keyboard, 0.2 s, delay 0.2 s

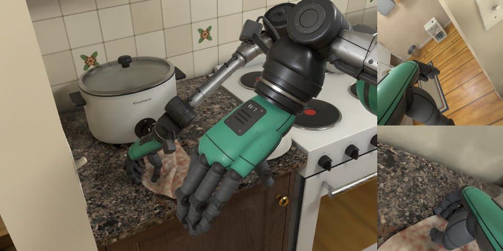R -152 655 767, -1 100 1, -100 -1 8, 27, tips 14 27 124, 21 68 125, 4 69 125, -13 67 122, -27 69 109. L 28 337 353, 0 100 0, 90 0 44, 96, tips 15 12 123, 21 -106 124, 4 -106 125, -13 -107 122, -28 -104 102. Camera 669, -3 54 84, 100 6 0

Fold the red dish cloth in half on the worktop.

R> d3 f1 s1 x27 index 0 -2 -1 middle -1 -2 0 ring 0 -3 0 little 0 -3 0
